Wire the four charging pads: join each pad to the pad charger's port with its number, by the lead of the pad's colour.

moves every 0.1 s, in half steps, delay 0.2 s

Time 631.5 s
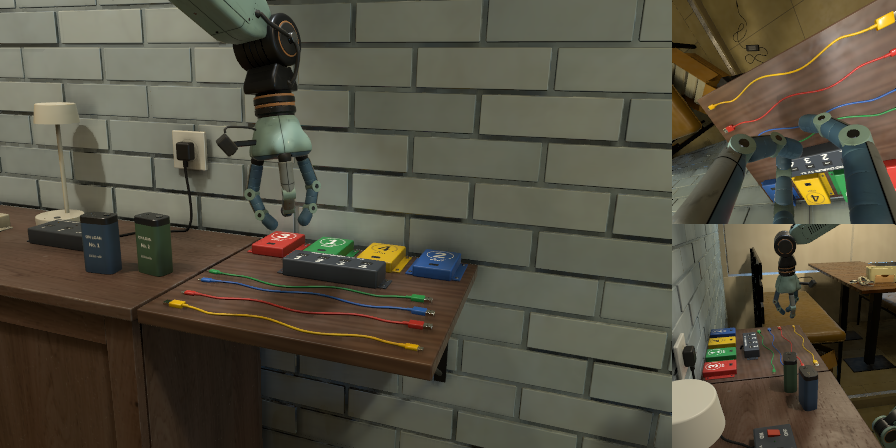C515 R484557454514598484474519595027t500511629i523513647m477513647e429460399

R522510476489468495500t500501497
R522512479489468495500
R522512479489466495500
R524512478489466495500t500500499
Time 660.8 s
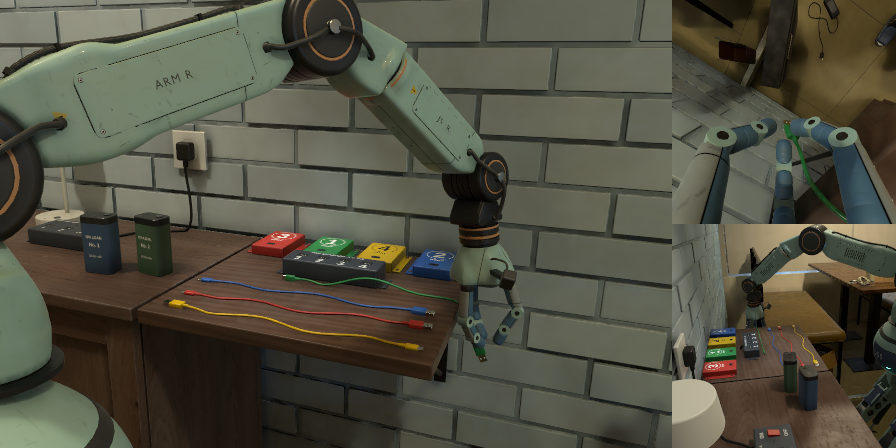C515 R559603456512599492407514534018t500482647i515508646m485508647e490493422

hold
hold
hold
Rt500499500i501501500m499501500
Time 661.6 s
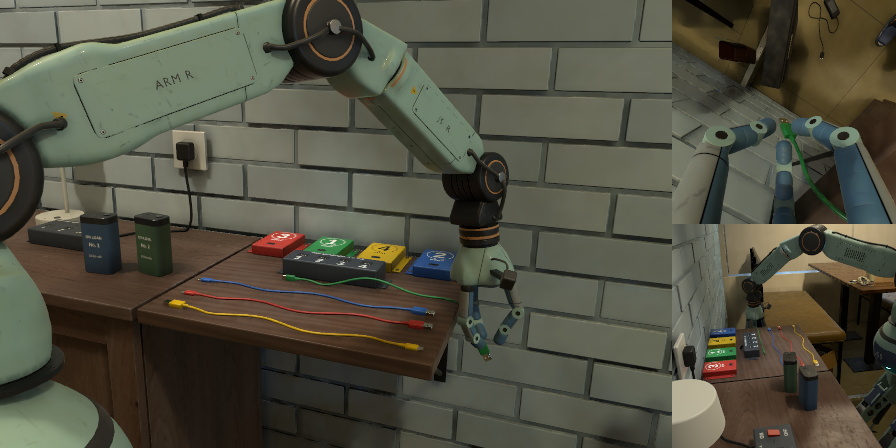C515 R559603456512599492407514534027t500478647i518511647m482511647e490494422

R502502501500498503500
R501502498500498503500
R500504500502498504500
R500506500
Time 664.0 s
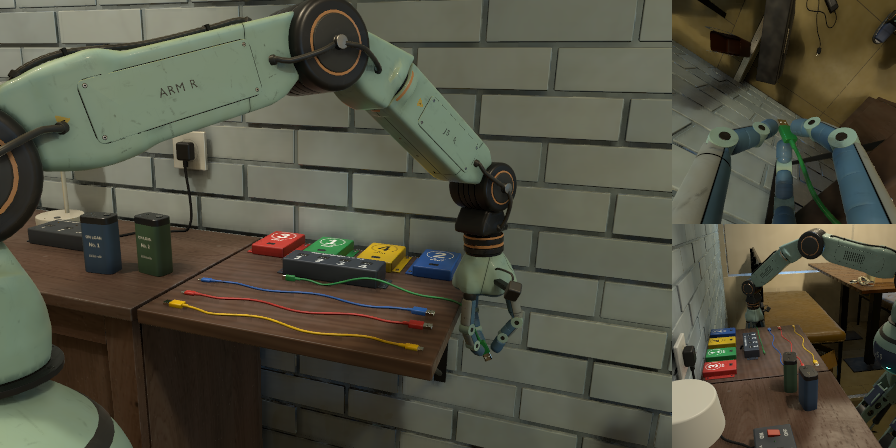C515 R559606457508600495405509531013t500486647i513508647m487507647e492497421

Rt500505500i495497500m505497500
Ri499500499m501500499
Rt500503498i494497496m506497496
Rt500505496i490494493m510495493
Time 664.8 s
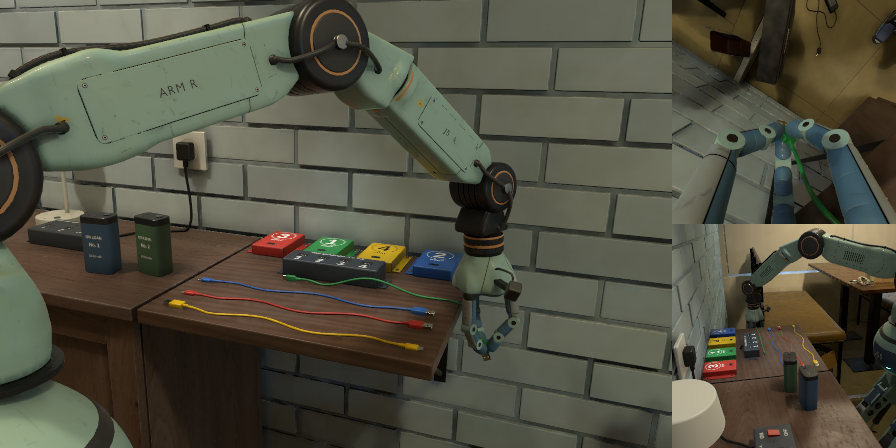C515 R559607457508600495405509531004t500491646i510505646m491504646e492497421

R501488498i490496495
R504474498
R507460497
R507448497
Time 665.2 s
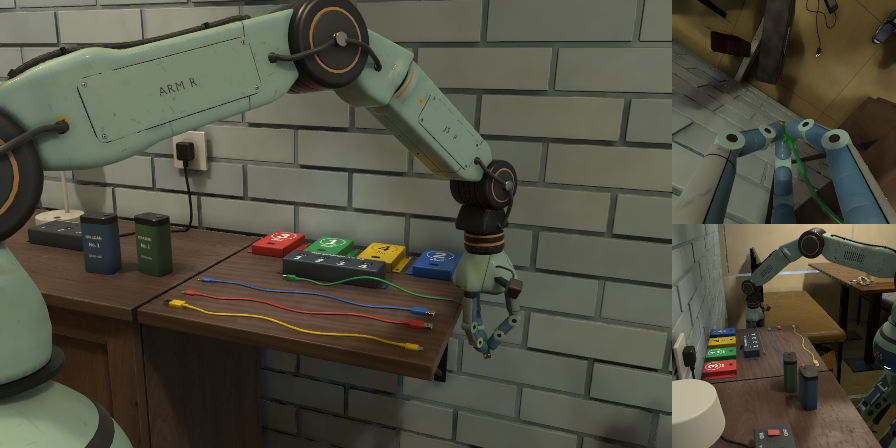C515 R560604456508600495405509531004t500491645i510505647m490504646e492496421

R504444498499500502500
R503446500
R500446500
R494444501
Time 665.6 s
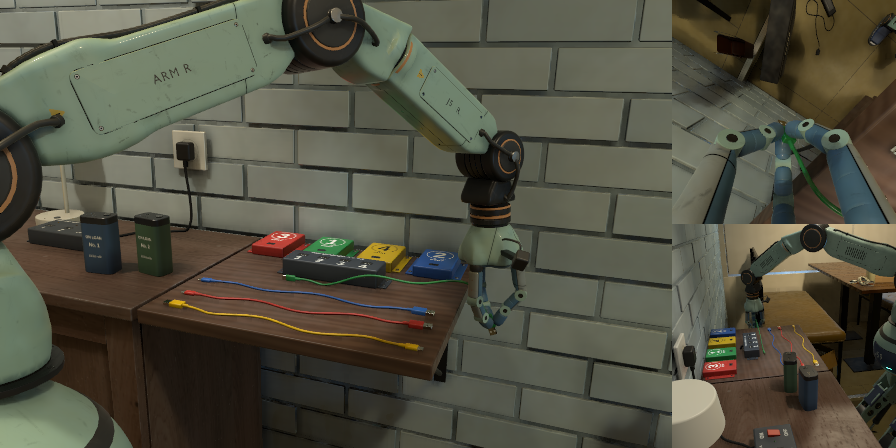C515 R561592456508600495405509531004t500491645i510505647m490504646e490489419

R493444500
R492446501i490497495m511498495
R490448500
R487450501
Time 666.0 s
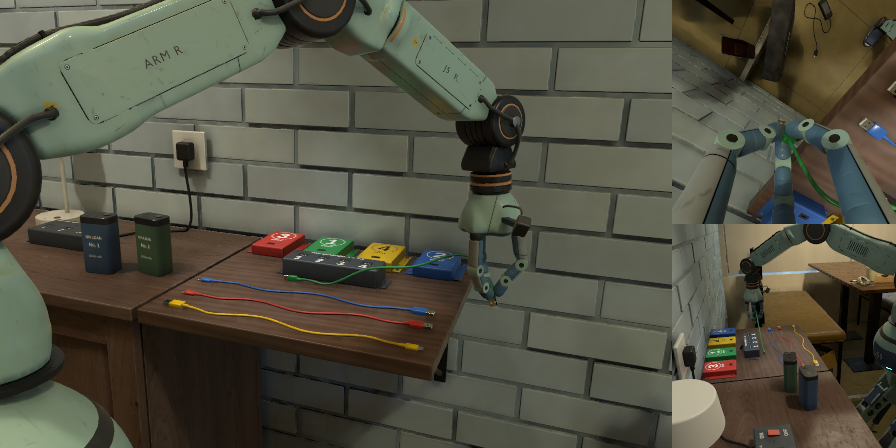C515 R560580456508600495405509531004t500491645i510505647m491505646e487482418

R486450502500500503500
R485452504502502504500
R482454504503502507500
R478456504503502507500
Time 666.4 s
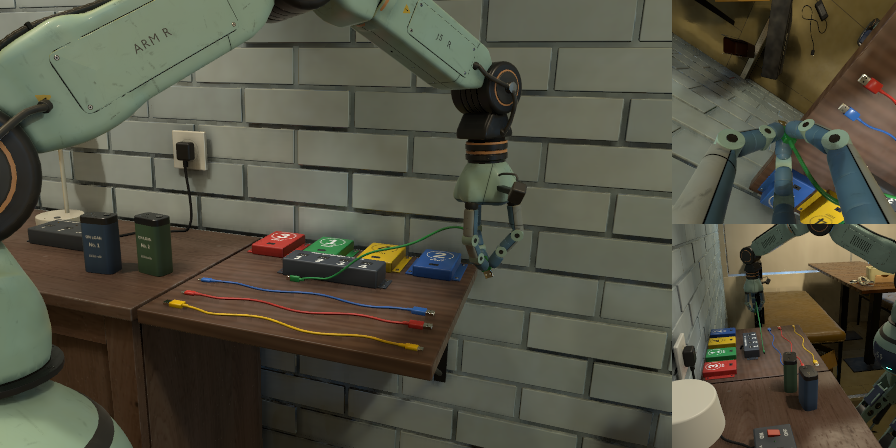C515 R556569457507600496406507532004t500492645i509505647m491505646e483475416

R474456506503502507500
R470460508503500507500t500503499
R467458511501500506500
R465456511501502506500
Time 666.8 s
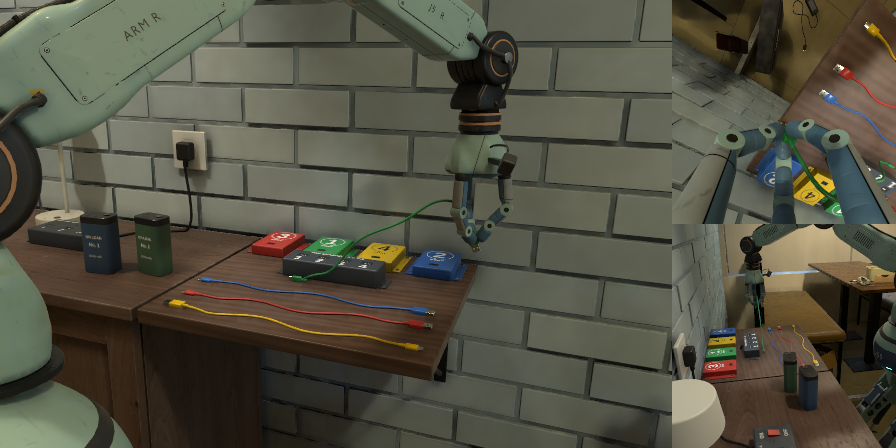C515 R551559458502600498406502533004t500492645i509505647m491505646e480469415

R460458511503502507500i489497495
R460462511503502507500
R459462509503502507500
R457464511503502507500
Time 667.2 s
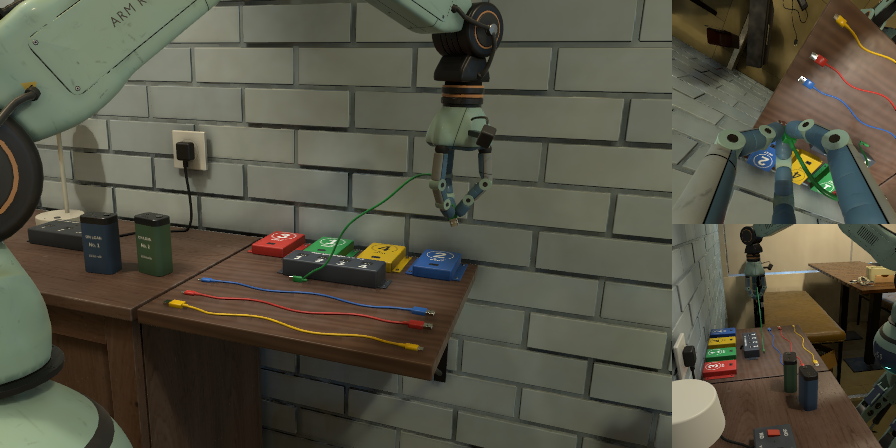C515 R542550460498600499406498534004t500492646i509505647m491505646e474463414

R457460511503500507500
R456460510501500508500
R457460508501502508500t500502499
R457460511501502506500
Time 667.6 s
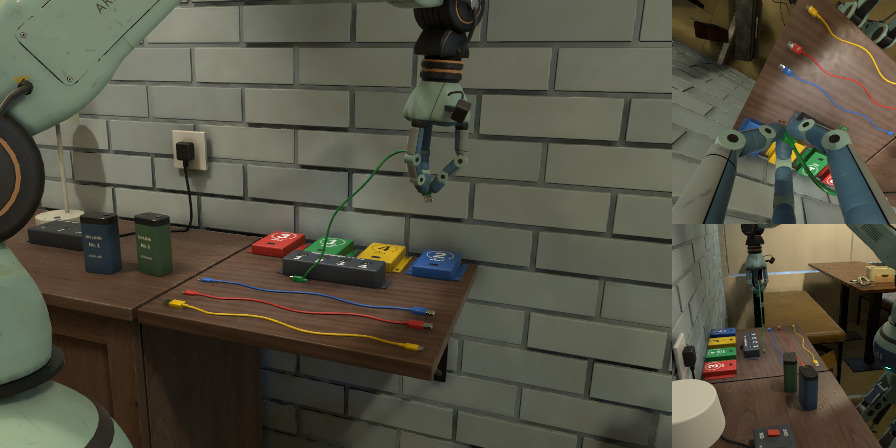C515 R532542463493600501406493535004t500492646i509505647m491505646e469458412

R459462509502502504500
R461462509502500504500
R463462510500500503500
R463462510m511498495
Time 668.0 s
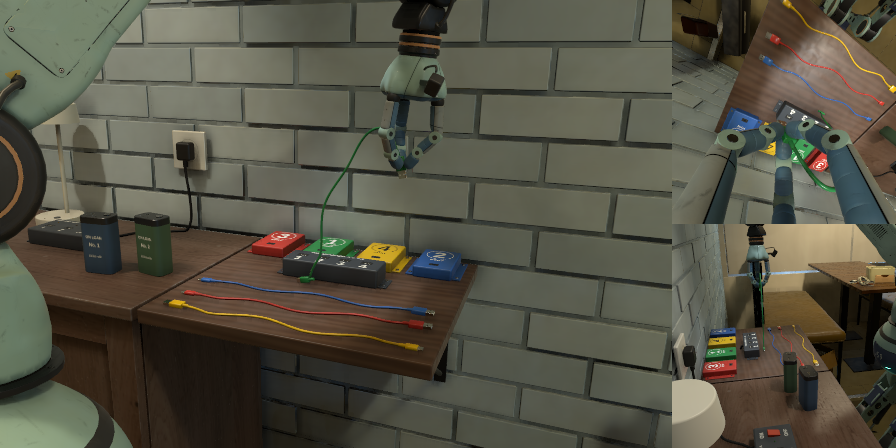C515 R523533465490599503407490536004t500491646i509505647m491505646e463452411

R461462509
R461462506i489497494
R461462506
R461464506
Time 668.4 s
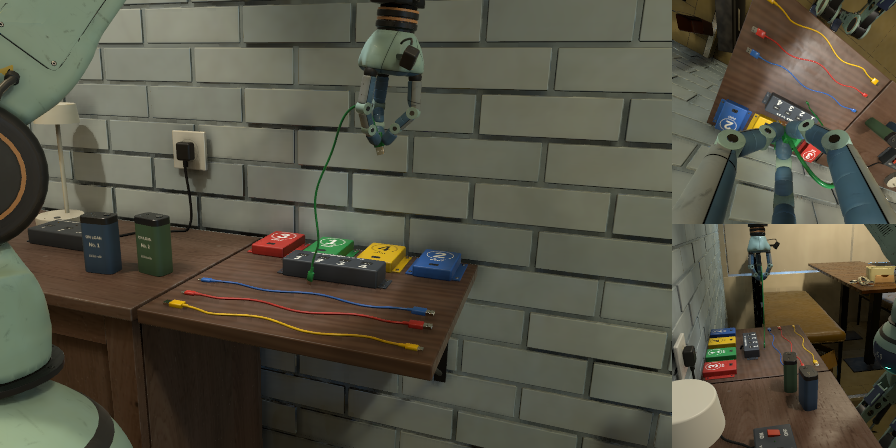C515 R515524467490599503407489536004t500491646i509505647m491505646e456448409

R461464506
R460464508
R459466509
R460466508
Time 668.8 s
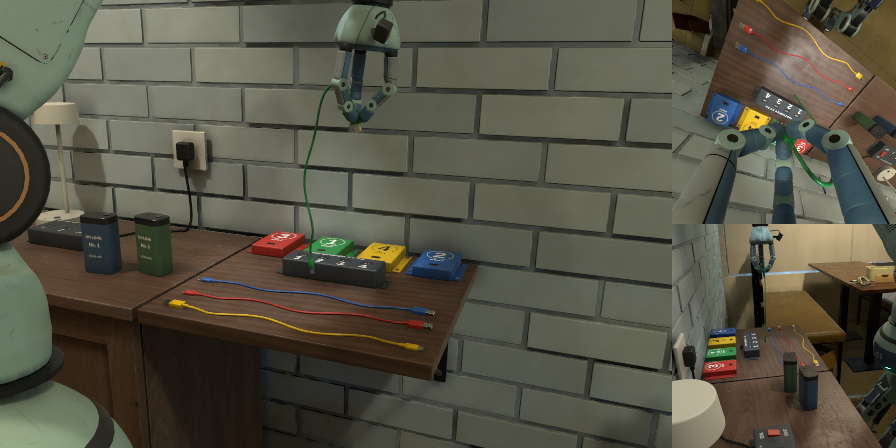C515 R506516469490599503407489536004t500491646i509505646m491505646e451444406

R463468507
R466472505
R473478503
R482484502
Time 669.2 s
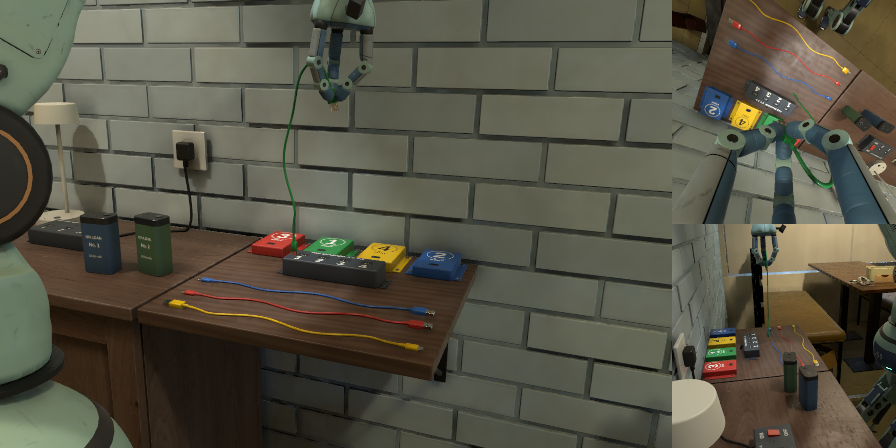C515 R497509470490599503407489536004t500491646i509505646m491505646e446442404

R492492501
hold
hold
hold
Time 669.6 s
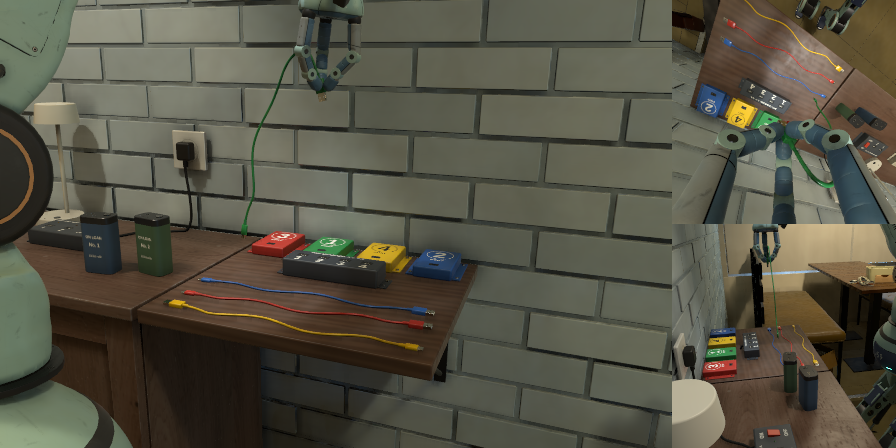C515 R495507470489599503407489536004t500491646i509505646m491505646e444441403

hold
hold
hold
hold
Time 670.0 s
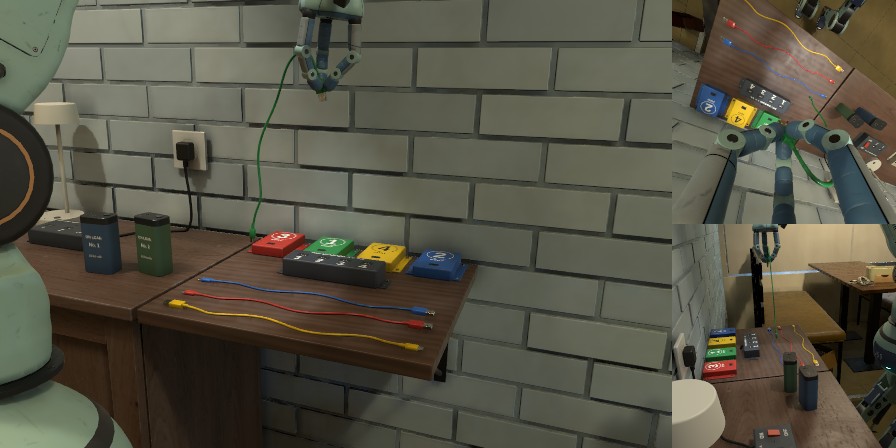C515 R495507470489599503407489536004t500491646i509505646m491505646e444441403

hold
hold
hold
hold
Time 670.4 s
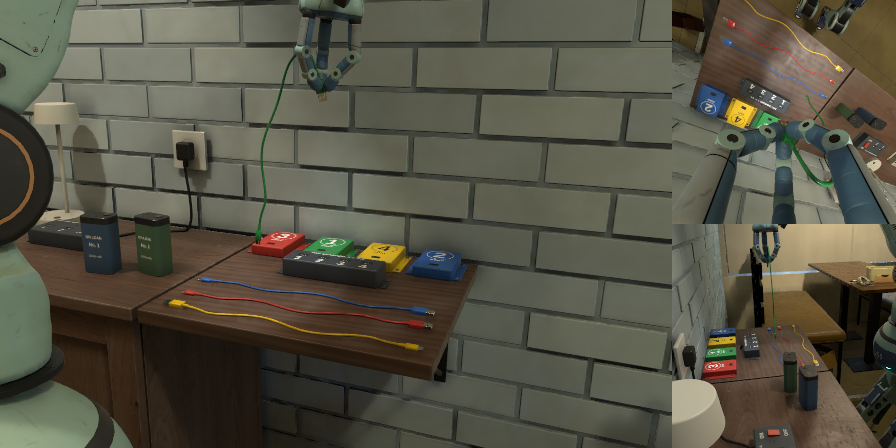C515 R495507470489599503407489536004t500491646i509505646m491505646e444441404

hold
hold
hold
hold
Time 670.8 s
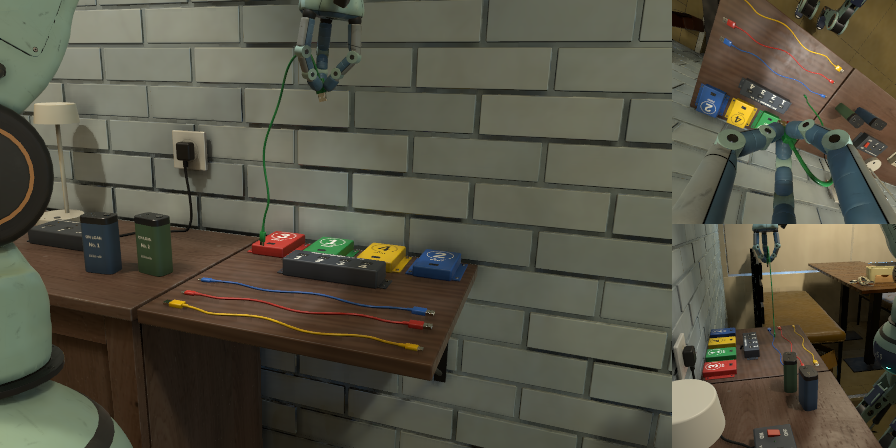C515 R495507470489599503407489536004t500491646i509505646m491505646e444441404

hold
hold
hold
hold
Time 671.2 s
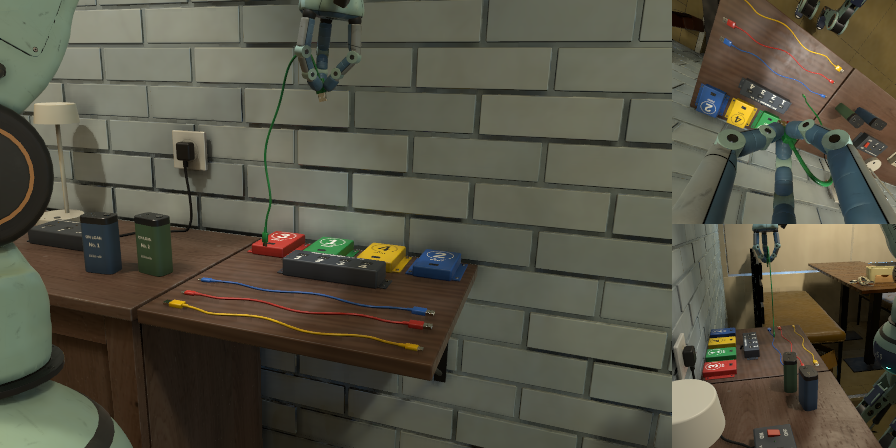C515 R495507470489599503407489536004t500491646i509505646m491505646e444441404

hold
Rt500501500
hold
hold
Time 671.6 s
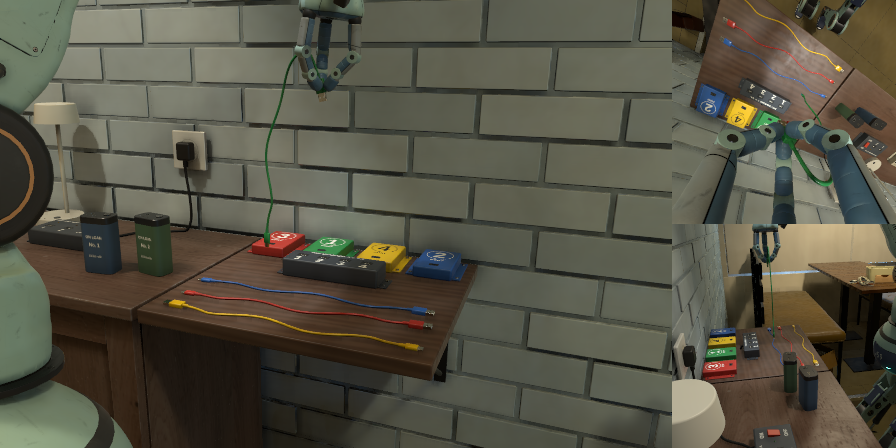C515 R495507470489599503407489536004t500491646i509505646m491505646e444441404

Rt500502499
hold
hold
Ri489498495
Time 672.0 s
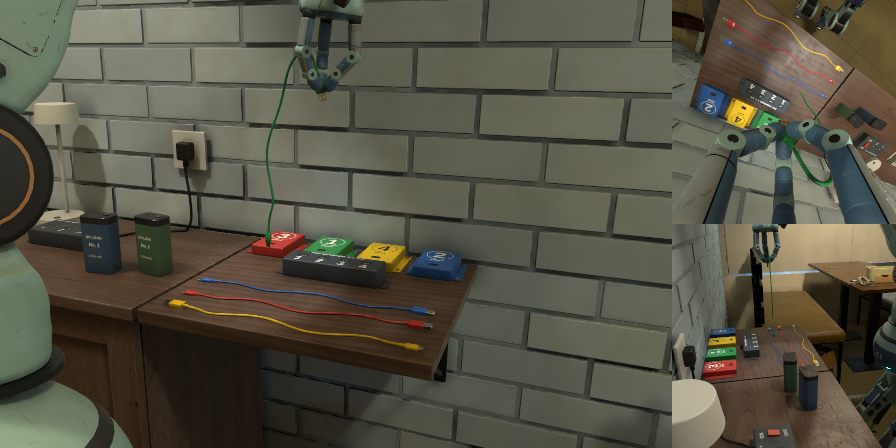C515 R495507470489599503407489536004t500491646i509505646m491505646e444441404

hold
hold
hold
hold
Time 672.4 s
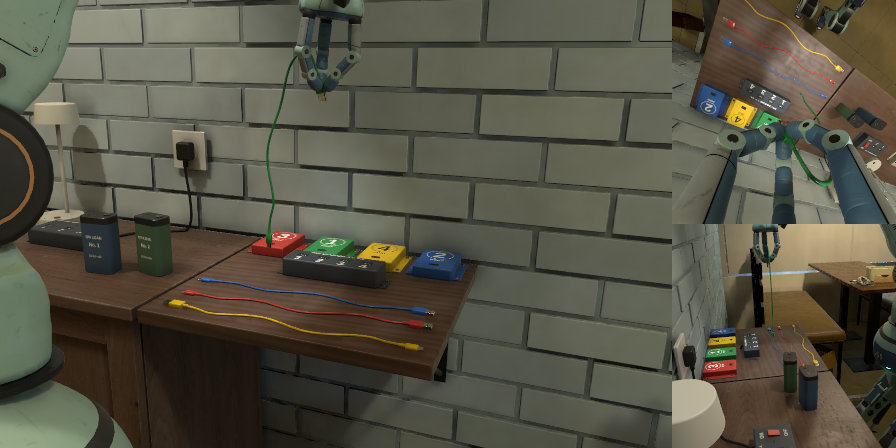C515 R495507470489599503407489536004t500491646i509506647m491505647e444441404

hold
hold
R497502490500500503500
R492504480502500504500
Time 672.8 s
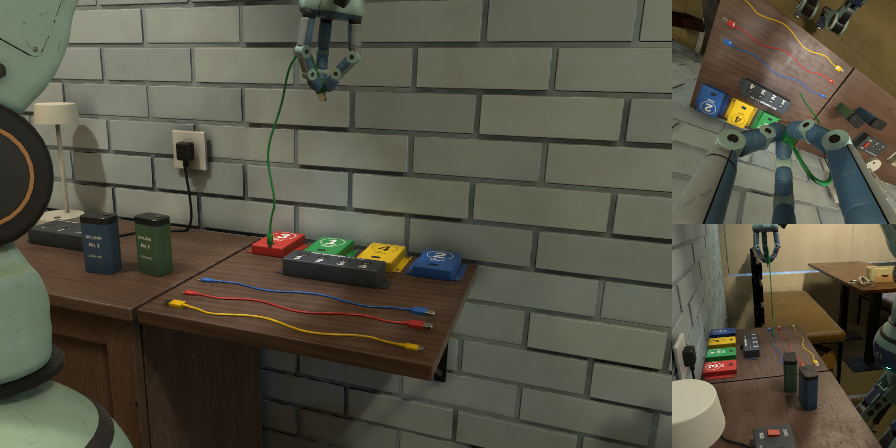C515 R495507470489599503407489536004t500491646i509506647m491505647e444441404

R488506469503502507500
R485508462503504510500
R486512458503502510500
R486512458503502510500
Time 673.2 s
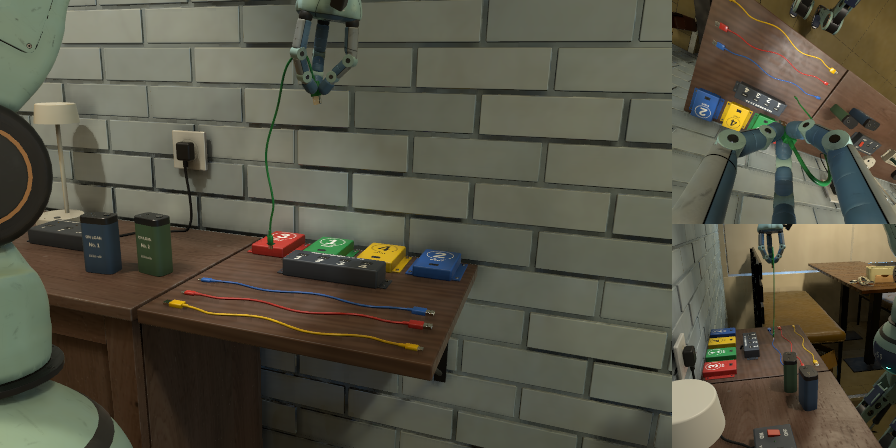C515 R492509464484599505408484537004t500491646i509506647m491505647e442438399

R483512458503502510500
R485510459503502510500
R485510459503502510500
R486512458503502510500
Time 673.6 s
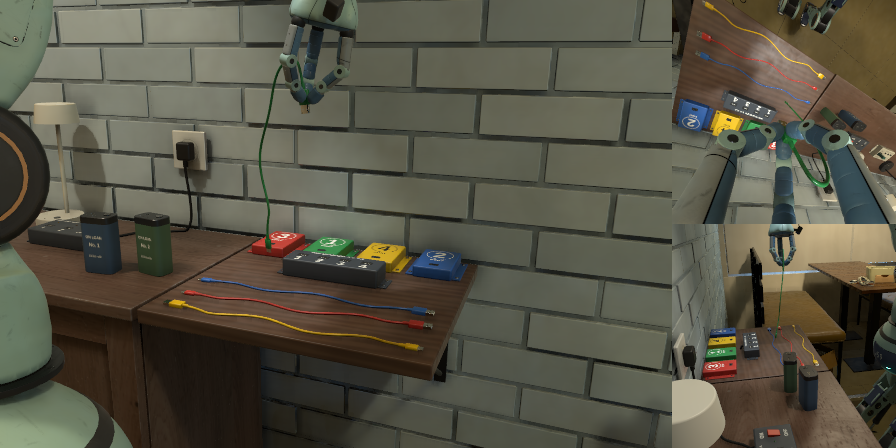C515 R489511455478597508410476538004t500491646i509506647m491505647e438436394

R484510457503502507500
R483510458501502506500
R481510454
R480510453
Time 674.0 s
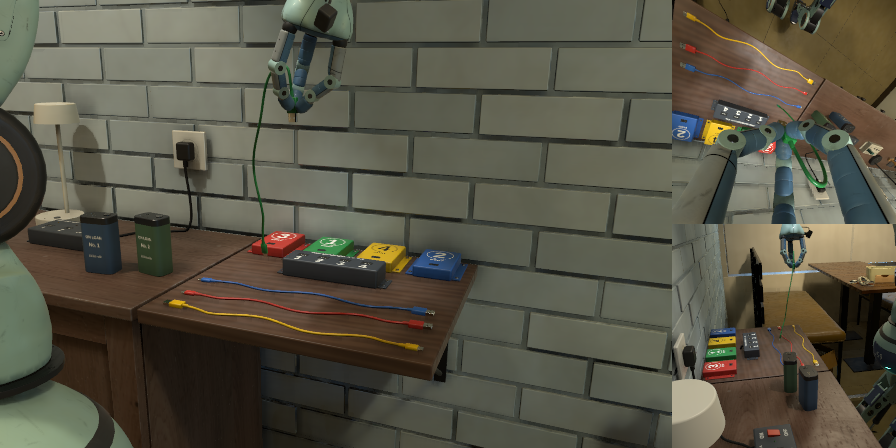C515 R485514446472596511413471539004t500491646i509506647m491505647e434434389

R482510453
R482510453
R482512453
R483512455
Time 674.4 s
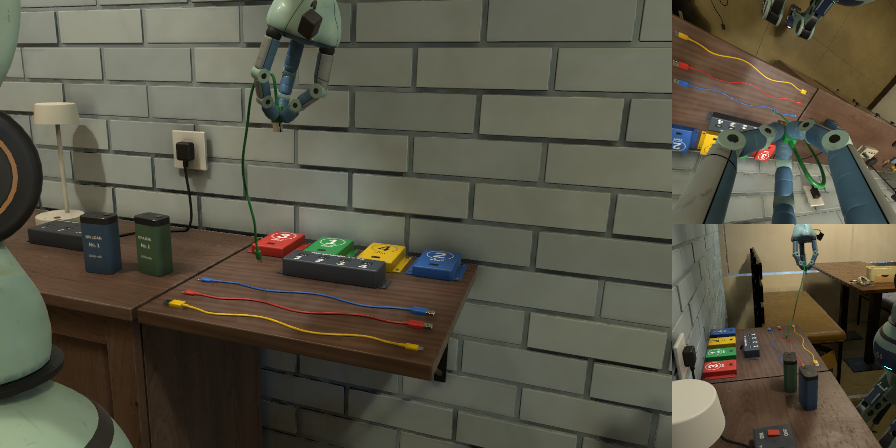C515 R481516435472595511413470539004t500491646i509506647m491505647e428432384

R485512459
R487514463
R490518470
R491520479
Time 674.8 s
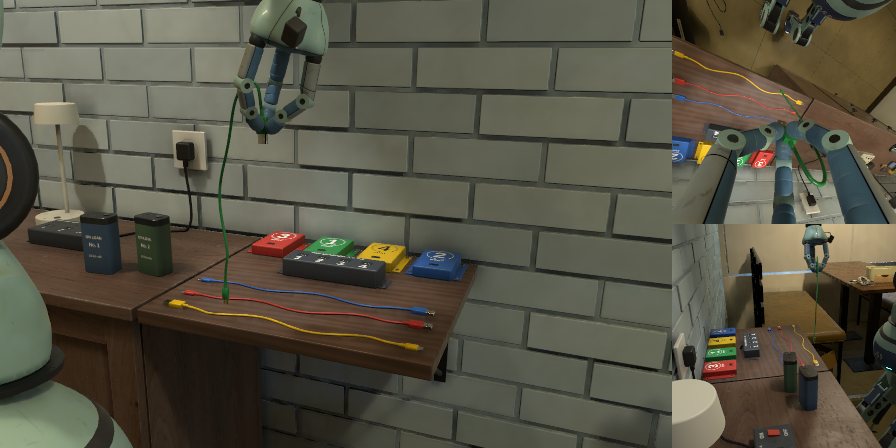C515 R477519426472595511413470539004t500491646i509506647m491505647e422431381

R491528481500500500500
R493538483
R495546486
R494550491
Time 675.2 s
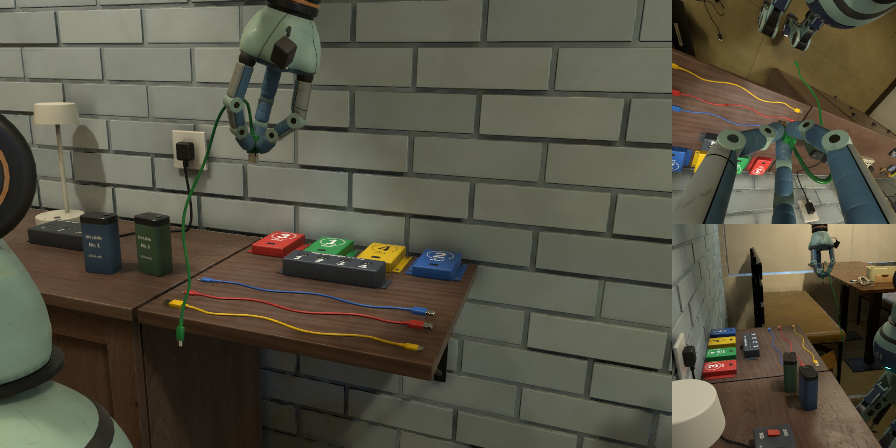C515 R475526422472595511413470539004t500491646i509506647m491505647e421431380

R498550496
R502548501
R505550506
R505552511
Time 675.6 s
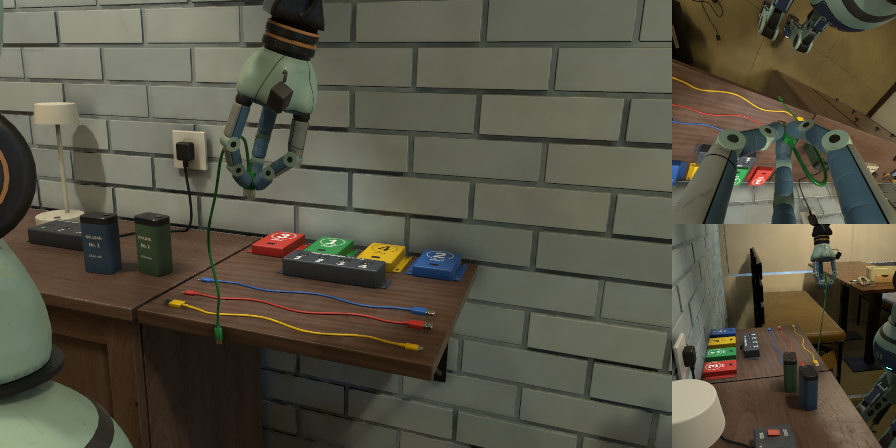C515 R475537421472595511413470539004t500491646i509506647m491505647e426431382

R505540514
R507526517
R507512525
R505504531
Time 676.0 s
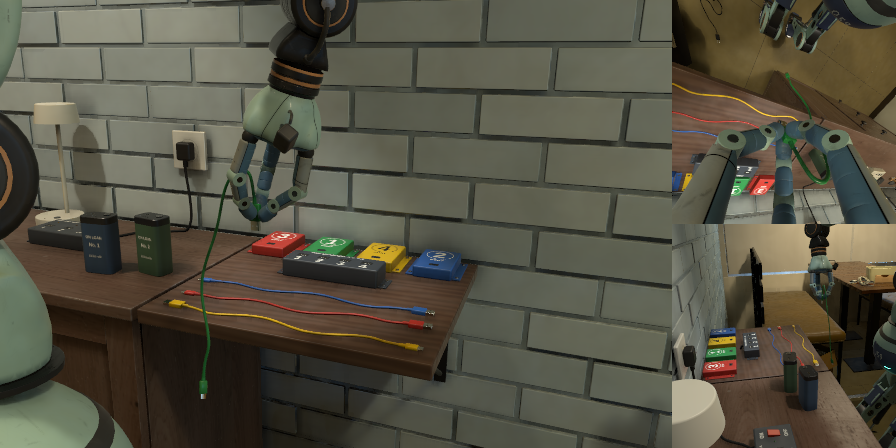C515 R476546424472595510413470539004t500491646i509506647m491505647e432433386

R505500538
R507500545
R508500550
R508500553
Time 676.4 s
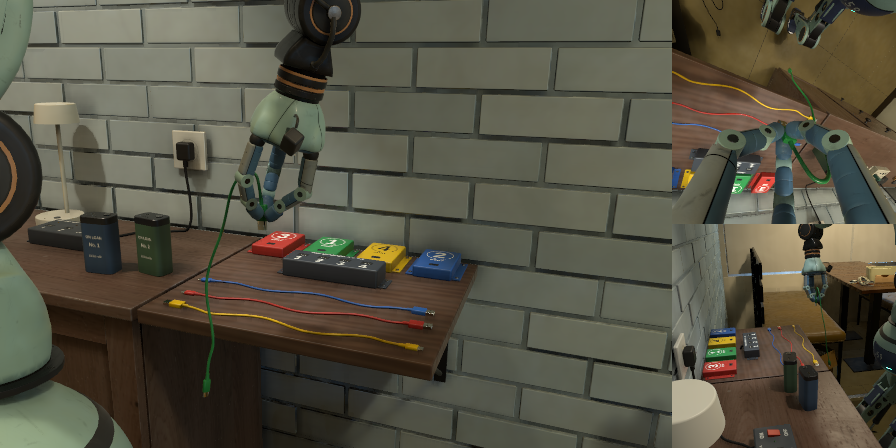C515 R478546432472595510413470539004t500491646i509506647m491505647e436434390

R508500553
R508500550
R508500547
R507500545
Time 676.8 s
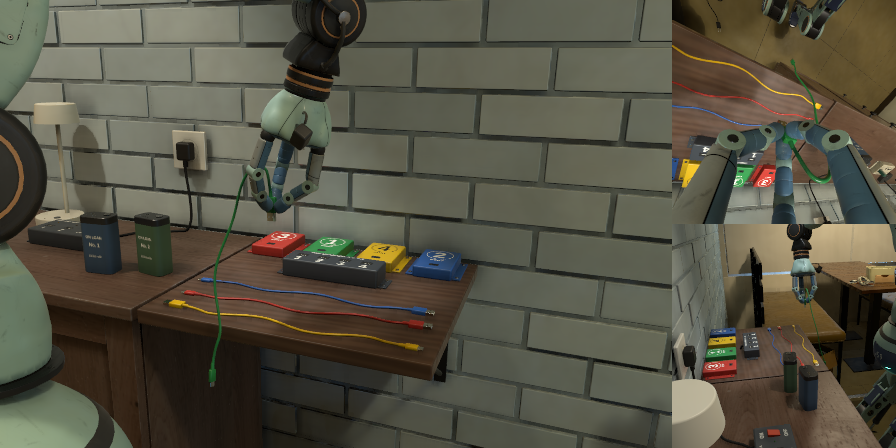C515 R480546443472595510413470539004t500491646i509506647m491505647e440436395

R506504544
R503508547
R505512548
R507514545
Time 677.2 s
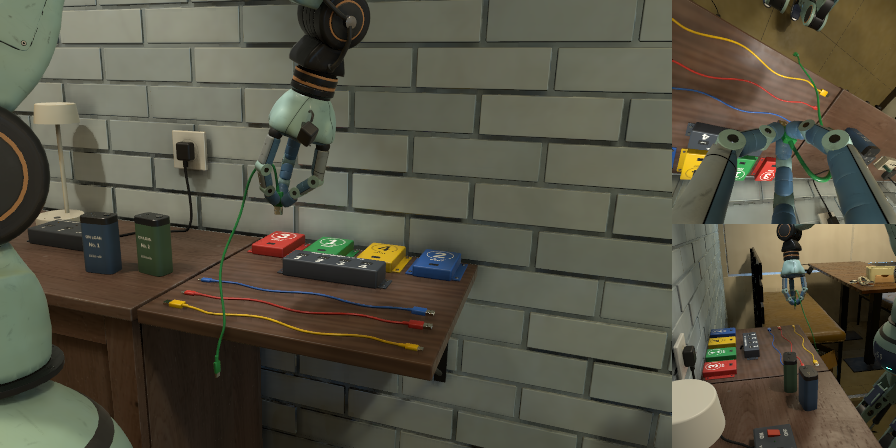C515 R481547453472595510413470539004t500491646i509506647m491505647e444439400

R506516544
R504518545
R504520545
R504520542
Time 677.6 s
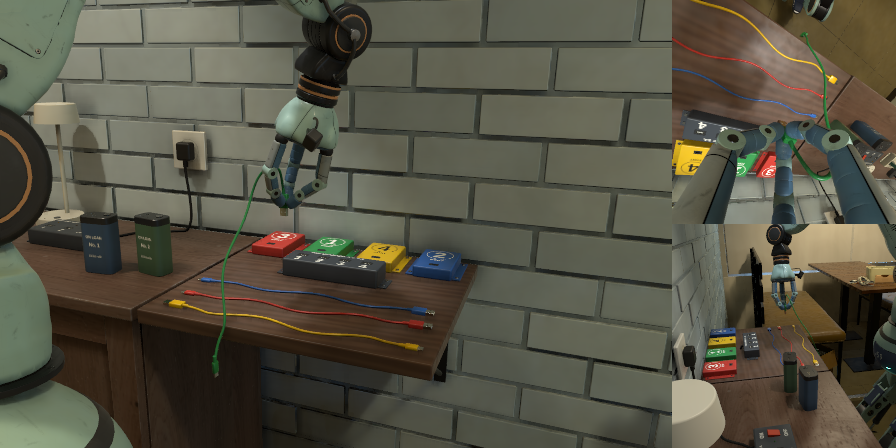C515 R482551464472595510413470539004t500491646i509506647m491505647e448443406

R505520541
R506520539
R507520537
R509522536
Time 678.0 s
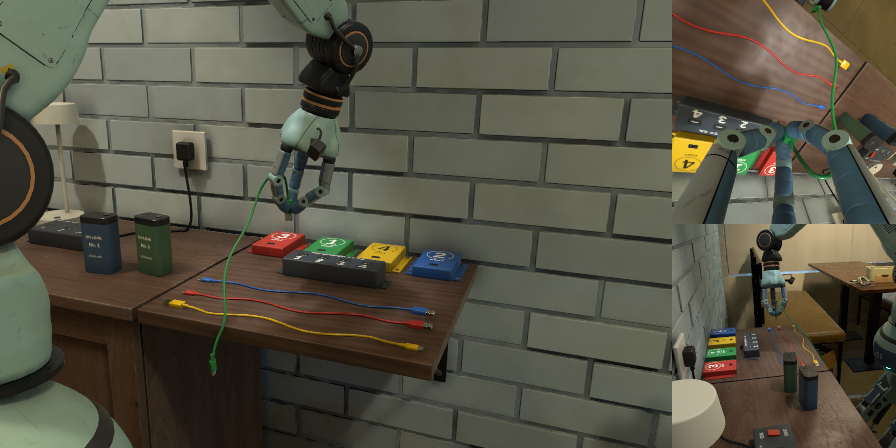C515 R483555473472595510413470539004t500491646i509506647m491505647e451448412

R509526536
R509528536
R507528535
R507528535
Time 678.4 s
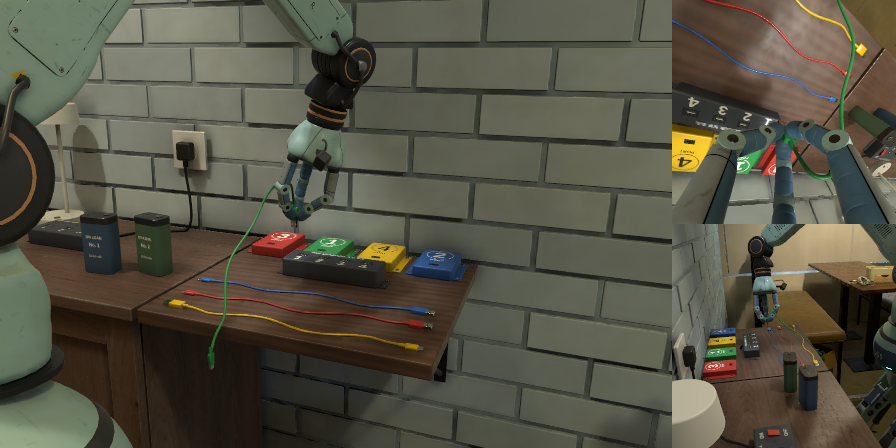C515 R485561481472595510413470539004t500491646i509506647m491505647e455454419

R508532533
R508532530
R506520519
hold
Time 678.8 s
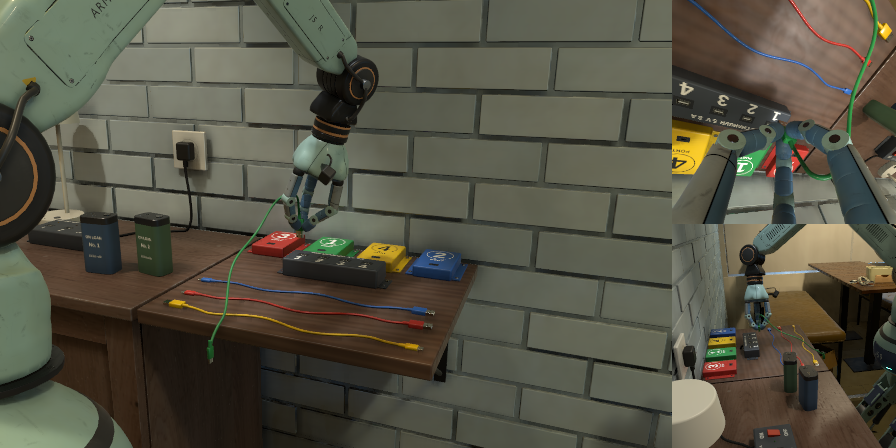C515 R487567488472595510413470539004t500491646i509506647m491505647e458461425

hold
hold
R502512511
R505524521
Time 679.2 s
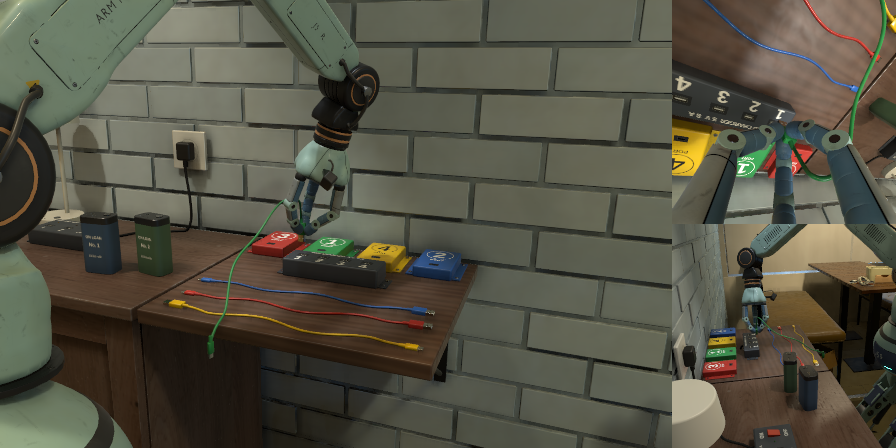C515 R487568489472595510413470539004t500491646i509506647m491505647e459461425

R505524521
R502518514
R503510507
hold
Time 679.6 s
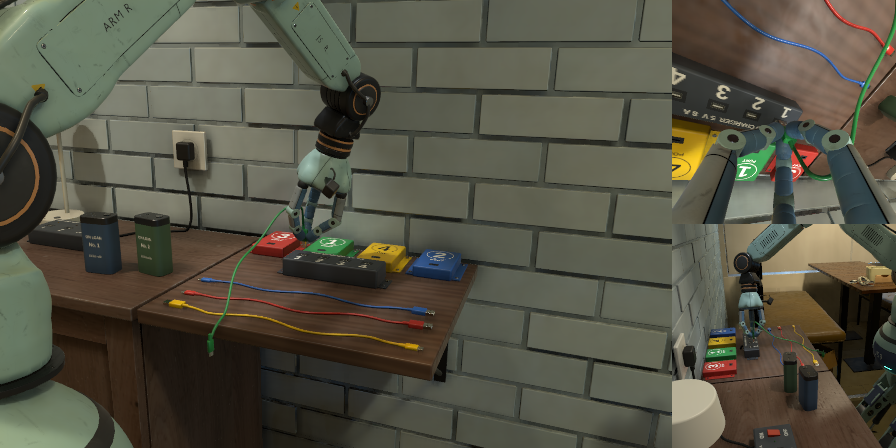C515 R488573493472595510413470539004t500491646i509506647m491505647e460466429

hold
hold
hold
hold
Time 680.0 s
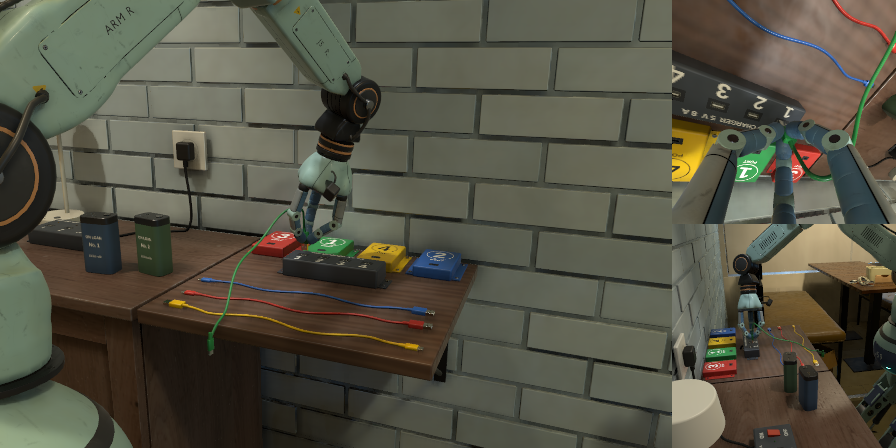C515 R488573493472595510413470539004t500491646i509506647m491505647e461466429

R499502504
R497506508499498502500
R497508508
R499508509
